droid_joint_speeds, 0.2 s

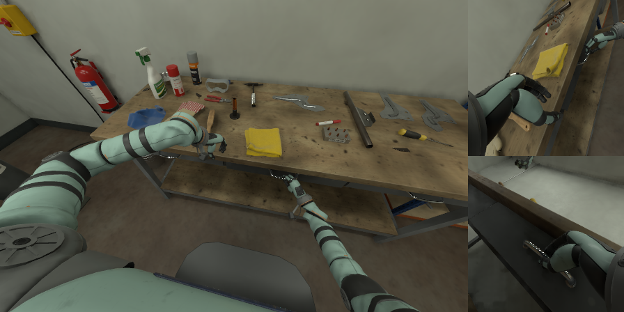R joints 16 10 -12 50 -40 51 22, 526 -130 44, 71 49 -50, 42 29 86, 0, tips 14 39 102, 16 49 104, 4 35 100. L joints 43 58 -44 120 73 -80 57, 457 161 247, 0 0 -100, -86 50 0, 30, tips 13 -18 104, 18 -61 105, 3 -61 105. Torso joints 324. Base. Head 12 48. Camera 101 16 701, 61 14 -78, 21 -98 -1

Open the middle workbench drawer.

[-0.22, 0.02, -0.04, 0.29, 0.00, -0.09, 0.05, 1.00, 0.000, 0.000, 0.000, 0.000, 0.000, 0.000, 0.000, 0.000, 0.000, 0.00, -0.01, 0.00, -0.01, 0.00, 0.00, -0.01, 0.62, 0.000, 0.000, 0.000, 0.000, 0.000, 0.000, 0.000, 0.000, 0.000, 0.000, 0.000, 0.000, 0.00, 0.00, 0.00]
